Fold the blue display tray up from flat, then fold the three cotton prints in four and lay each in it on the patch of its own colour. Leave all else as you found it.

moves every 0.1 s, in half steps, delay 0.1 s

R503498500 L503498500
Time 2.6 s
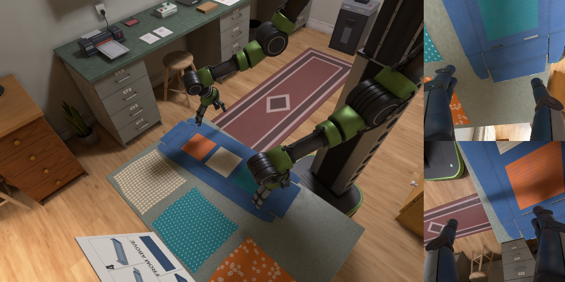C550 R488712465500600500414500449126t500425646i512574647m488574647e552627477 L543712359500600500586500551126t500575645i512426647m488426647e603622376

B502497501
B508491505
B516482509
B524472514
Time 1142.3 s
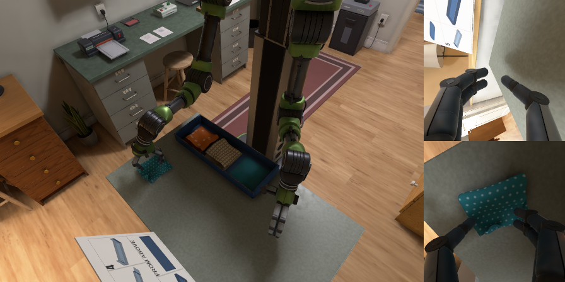C550 R420725408500600500589500545066t500458645i512541647m488541647e474681496 L538707323462542417517591538022t500520646i512481647m488481647e569695446

R499514511
hold
hold
hold
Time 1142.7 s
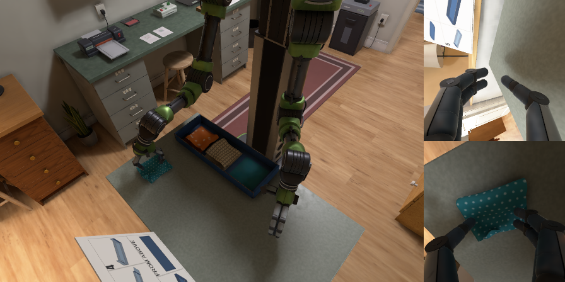C550 R420727409500600500589500546066t500458645i512541647m488541647e474682497 L538707323462542417517591538022t500520646i512481647m488481647e569695446

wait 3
R500504503
R500508503
R500514503
R500516503
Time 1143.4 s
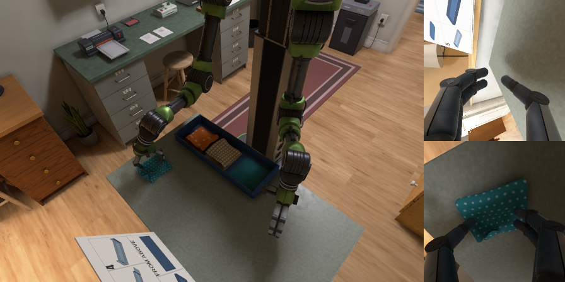C550 R420727409500600500589500546066t500458645i512541647m488541647e474682497 L538707323462542417517591538022t500520646i512481647m488481647e569695446

R498518504
R498516504
R498516504
R500516503
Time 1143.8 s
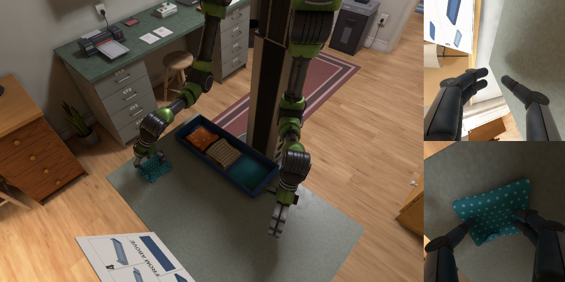C550 R420730409500600500589500546066t500458645i512541647m488541647e474682497 L538707323462542417517591538022t500520646i512481647m488481647e569695446

R500516503
R500514503
R500512503
R501510504
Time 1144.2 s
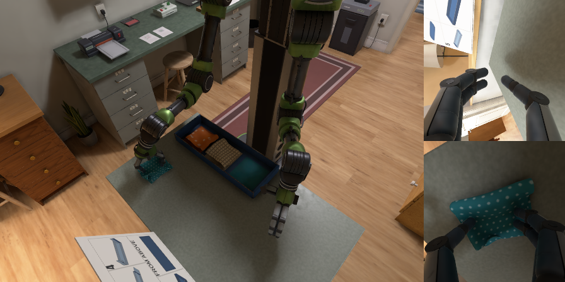C550 R420732409500600500589500546066t500458645i512541647m488541647e474682497 L538707323462542417517591538022t500520646i512481647m488481647e569695446

R501510504
hold
R500500503 L501498504
Rm500501500
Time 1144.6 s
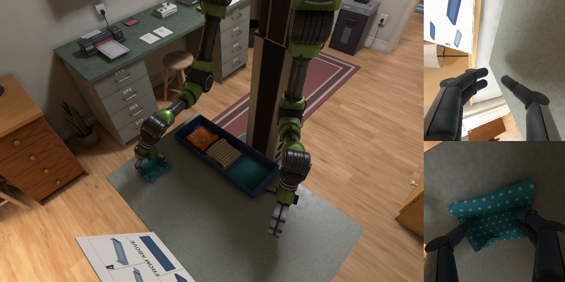C550 R420732409500600500589500546065t500458645i512541646m488540646e474682497 L538707323462542417517591538022t500520646i512481647m488481647e569695446

hold
hold
hold
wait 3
R500502506
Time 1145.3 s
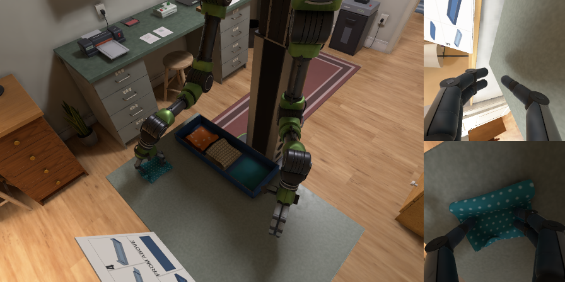C550 R420732409500600500589500546066t500458645i512541647m488541646e474682497 L539707323462542417517591538022t500520646i512481647m488481647e569695446

R495502512
R488504520
R484504527500498500500
R481502530
R479502531
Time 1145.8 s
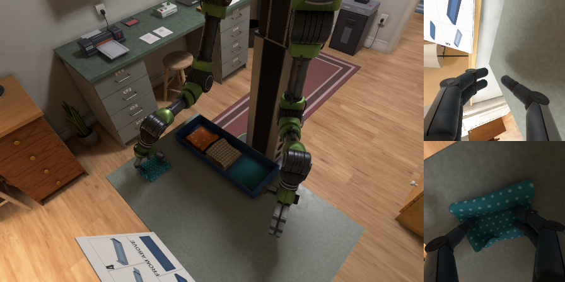C550 R418732412500600500589500546066t500458645i512541647m488541646e474683499 L539707323462542417517591538022t500520646i512481647m488481647e569695446

R479502531
R479504531500498500500
R481504530
R481502530
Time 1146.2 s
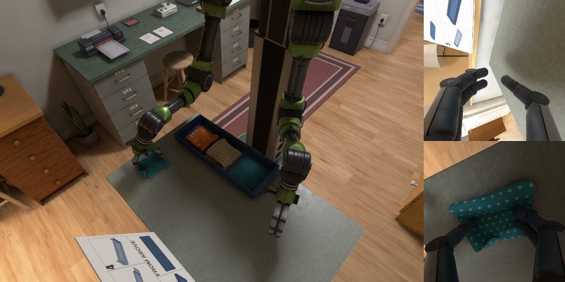C550 R415732416500600500588500547066t500458645i512541647m488541646e473684502 L539707323462542417517591538022t500520646i512481647m488481647e569695446

R481502530498498501500
R479504531
R481504530500496500500
R481504530
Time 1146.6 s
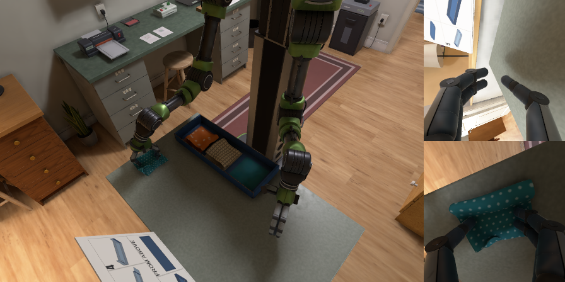C550 R412732420500600500588500548066t500458645i512541647m488541646e473685504 L539707323462542417517591538022t500520646i512481647m488481647e569695446

R481504530
R481504530m500500501
R481502530498498501500
R481502530
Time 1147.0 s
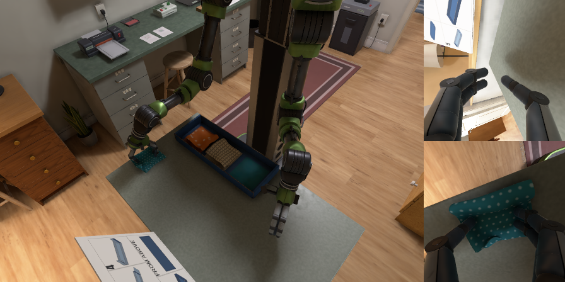C550 R409732425500600500587500549066t500458645i512541647m488541647e473686506 L539707323462542417517591538022t500520646i512481647m488481647e569695446

R479504531m500499500
R481504530500498500500
R481504530
R485504523500498500500
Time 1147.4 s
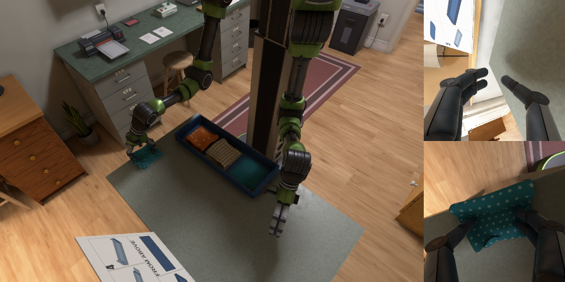C550 R406732429500600500587500550066t500458645i512541647m488541647e472687509 L539707323462542417517591538022t500520646i512481647m488481647e569695446

hold
hold
hold
hold
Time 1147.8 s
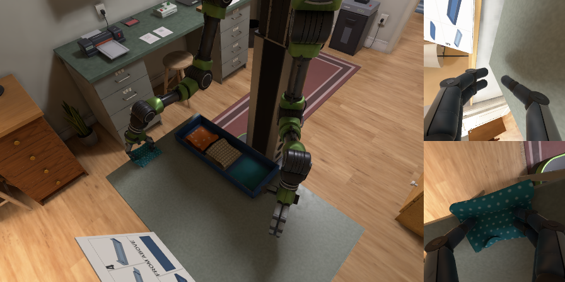C550 R405732431500600500587500550066t500458645i512541647m488541647e472687509 L539707323462542417517591538022t500520646i512481647m488481647e569695446

hold
R497502505m500500499
R494502508
R492504509
R492502509m500501500
R494502508
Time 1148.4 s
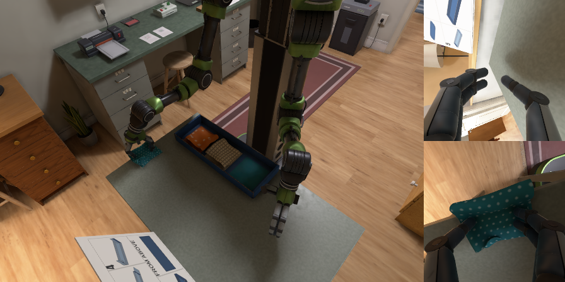C550 R404732432500600500587500550066t500458645i512541647m488541646e472687510 L539707323462542417517591538022t500520646i512481647m488481647e569695446

hold
R498504504
hold
hold
R500486503t500505500i500496500m500496500
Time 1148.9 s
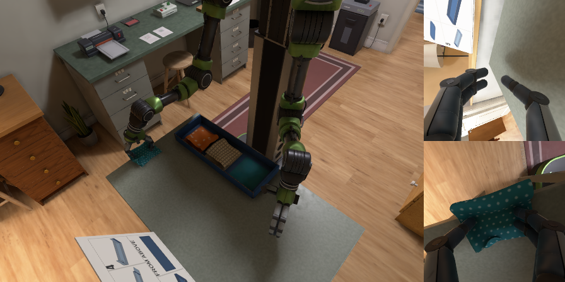C550 R404732432500600500587500550066t500458645i512541647m488541646e472687510 L539707323462542417517591538022t500520646i512481647m488481647e569695446

R498470504t500518497i500486498m500486499
R497462505500504497500t500530493i500477496m500477497
R495462507500510494500t500529491i500476495m500476495
R494472508502520490500t500488502i500508501m500508501
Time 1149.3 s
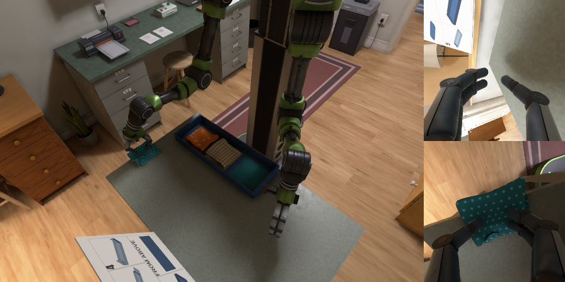C550 R404727433501600500587499548020t500485640i512521643m488521644e471687509 L539707323462542417517591538022t500520646i512481647m488481647e569695446

R489480509502528487500t500477506i500516503
R491490508504524489500
R494496505502514493500m500507501
hold
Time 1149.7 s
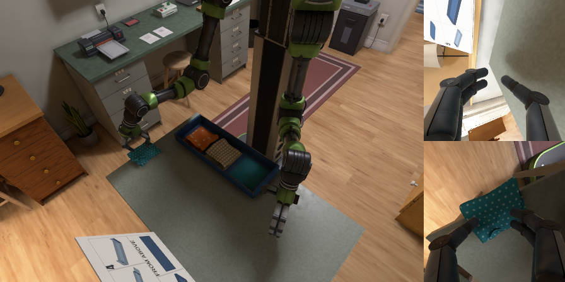C550 R402725433507600501593493537056t500463646i512536646m488536646e468685507 L539707323462542417517591538022t500520646i512481647m488481647e569695446

hold
hold
R497496505500512494500 L501498504
R492494509501522489500
R489490512503532485500
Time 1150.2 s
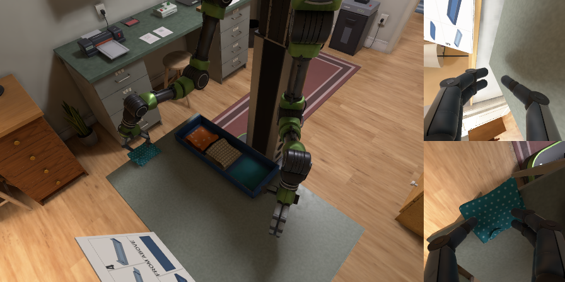C550 R402724434508600501594492534058t500462646i512537646m488537647e467684506 L539707323462542417517591538022t500520646i512481647m488481647e569695446

R488490513503536482500
R489490515503536482500
R488488513503536482500
R489490515503536482500
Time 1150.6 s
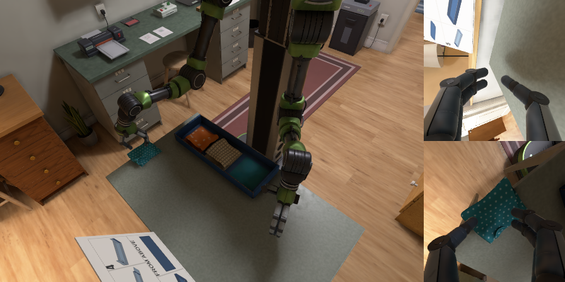C550 R401723435518598500597482515058t500462646i512537646m488537647e463681504 L539707323462542417517591538022t500520646i512481647m488481647e569695446

R488488513503536482500
R488490513503536482500
R488490513503536482500
R489494515502536480500
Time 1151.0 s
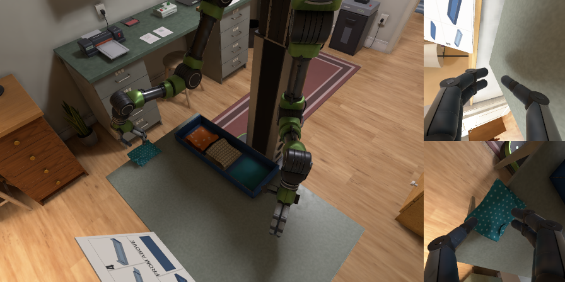C550 R399721437527596496596472496058t500462646i512537646m488537647e458678501 L539707323462542417517591538022t500520646i512481647m488481647e569695446

R489498515499536480500
R489504515495532478500
R489510515491530477500
R489514518489530475500
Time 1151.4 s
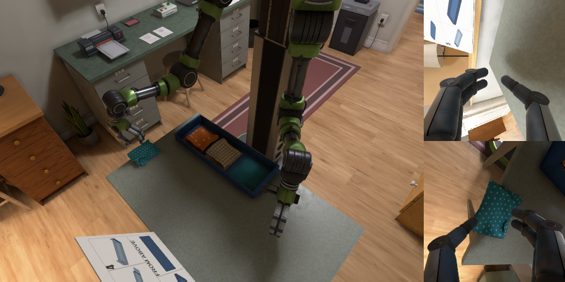C550 R398720439537592489590462478058t500462646i512537646m488537647e454676502 L539707323462542417517591538022t500520646i512481647m488481647e569695446

R489516518488530473500
R490518516488528473500
R490516516485528473500
R490516516485528473500
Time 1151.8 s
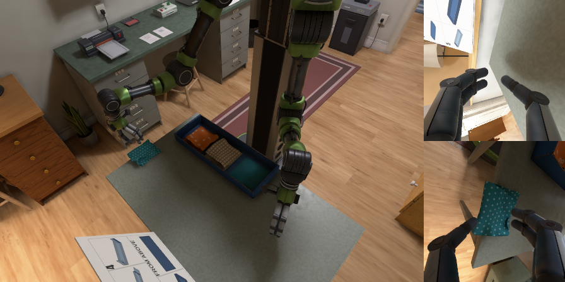C550 R397722441547585476579448467058t500462646i512537646m488537647e450674504 L539707323462542417517591538022t500520646i512481647m488481647e569695446

R489518518486530475500
R489518518486530475500
R490518516486530475500
R490518516488528473500
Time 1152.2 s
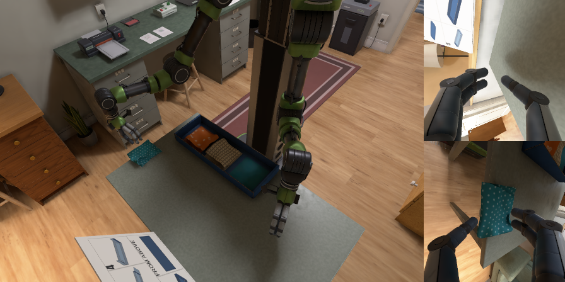C550 R395725443554574460562433459058t500462646i512537646m488537647e446674508 L539707323462542417517591538022t500520646i512481647m488481647e569695446

R490520516486528475500
R493528511484528475500
R495540507482528476500
R498548501481528477500
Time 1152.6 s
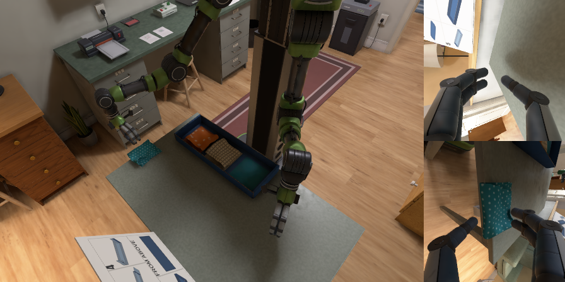C550 R394728444556564448548423457058t500462646i512537646m488537647e444673511 L539707323462542417517591538022t500520646i512481647m488481647e569695446

R499552498480526480500
R500540497486520486500
R500524500
hold
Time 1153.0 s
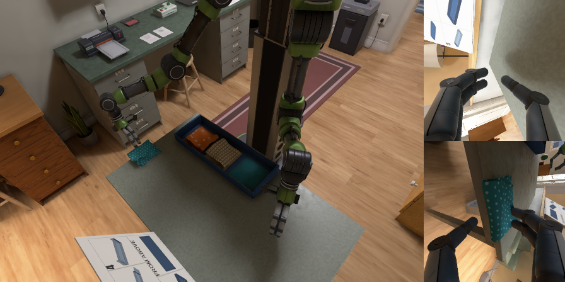C550 R394734443554553435534415459058t500462646i512537646m488537647e443673513 L539707323462542417517591538022t500520646i512481647m488481647e569695446

hold
hold
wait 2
R497504500
R496506498
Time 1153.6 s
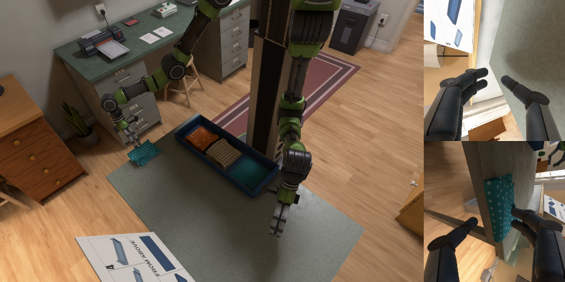C550 R394735443554552434533415459058t500462646i512537646m488537647e443674513 L539707323462542417517591538022t500520646i512481647m488481647e569695446

hold
hold
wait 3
R503502497499498498500
R505502493
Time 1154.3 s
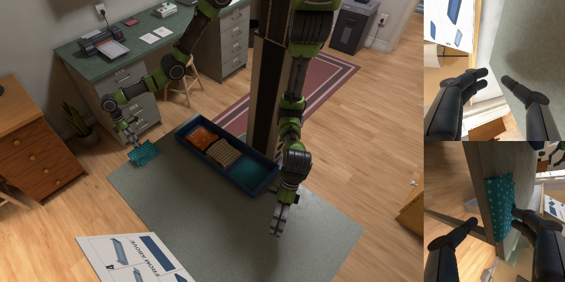C550 R394735443554552434533415459058t500462646i512537646m488537647e443673513 L539707323462542417517591538022t500520646i512481647m488481647e569695446

R508502491
R508502491
R509504489
R509504489
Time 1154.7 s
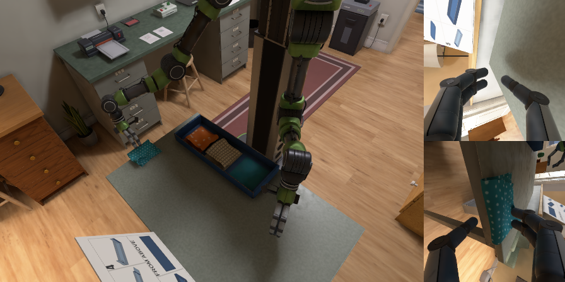C550 R396735441555552434533414460058t500462646i512537646m488537647e444673512 L539707323462542417517591538022t500520646i512481647m488481647e569695446

R509502489497500500500
R508502491
R508502491
R508502491
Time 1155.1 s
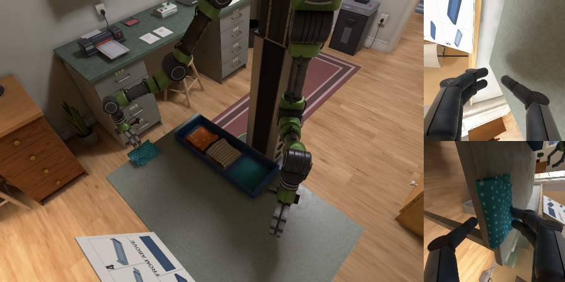C550 R397735440554551433533414461058t500462646i512537646m488537647e445674512 L539707323462542417517591538022t500520646i512481647m488481647e569695446

R509500489
R509500489
R508498491
R508496494
